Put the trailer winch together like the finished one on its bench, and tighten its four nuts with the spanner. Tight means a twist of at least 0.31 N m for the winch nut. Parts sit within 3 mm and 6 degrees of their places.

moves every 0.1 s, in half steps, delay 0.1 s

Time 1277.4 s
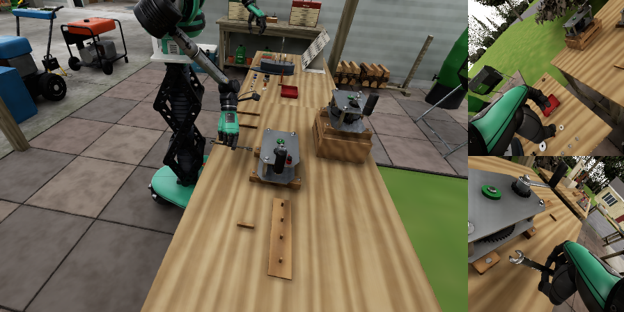C538 R500637429500600500507500400001t518535606i518559608m507545563r489543556l478542551e447528427 L531571619500600500408500540036t515478624i524428625m507427625r490460566l479461560e450467652

R500536500
R500528500
R500518500
R500510500
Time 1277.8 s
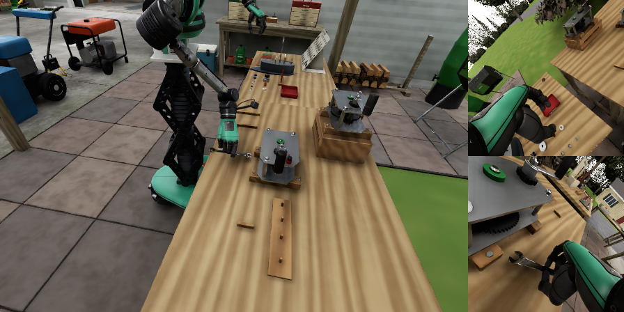C538 R500646429500600500507500400001t518536605i518560609m507545563r489543556l478542551e446536427 L531571619500600500408500540036t515478624i524428625m507427625r490460566l479461560e450467652

R500504500
hold
hold
hold
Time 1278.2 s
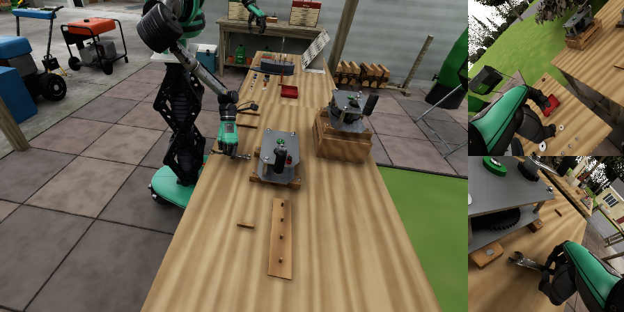C538 R500647429500600500507500400001t518536605i518560609m507545563r489543556l478542551e446537427 L531571619500600500408500540036t515478624i524428625m507427625r490460566l479461560e450467652

R500500500
R500504500
R500508502
R500510502
R500508500t501504498i501495497
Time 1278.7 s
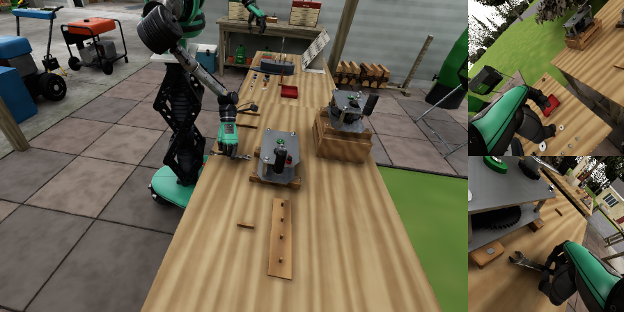C538 R500648429500600500507500400001t518536605i518560609m507545563r489543556l478542551e446538427 L531571619500600500408500540036t515478624i524428625m507427625r490460566l479461560e450467652

R500508500
R500508500
R498510500
R498508500
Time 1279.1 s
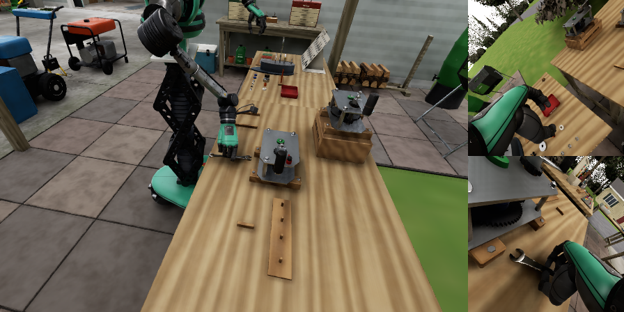C538 R500650429500600500507500400001t518536605i518559608m507545563r489543556l478542551e446540428 L531571619500600500408500540036t515478624i524428625m507427625r490460566l479461560e450467652

R500508500
R500508500
R500510502
R500510502
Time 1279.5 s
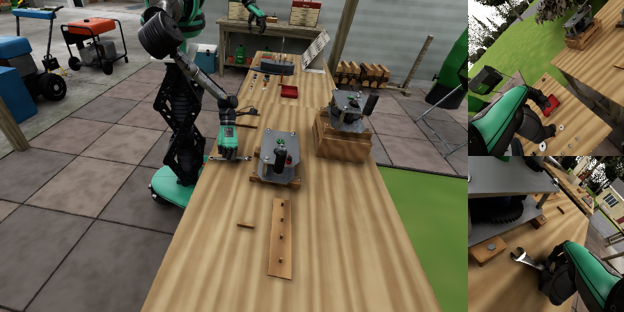C538 R500652429500600500507500400001t518536605i518559608m507545563r489543556l478542551e446542428 L531571619500600500408500540036t515478624i524428625m507427625r490460566l479461560e450467652

R500508500
R500498500
hold
hold
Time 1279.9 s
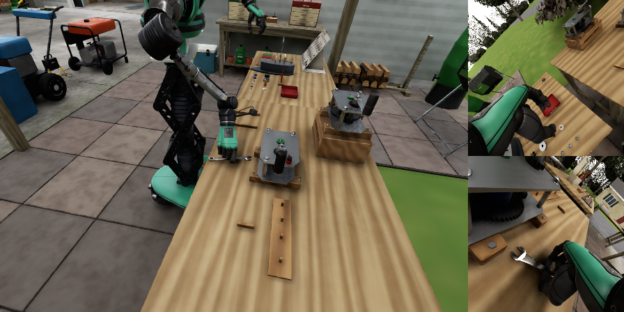C538 R500652429500600500507500400002t518535605i518559608m507545563r489543556l478542551e446543428 L531571619500600500408500540036t515478624i524428625m507427625r490460566l479461560e450467652

hold
hold
hold
Rt500504498i500497499
Rt500501500i500499500
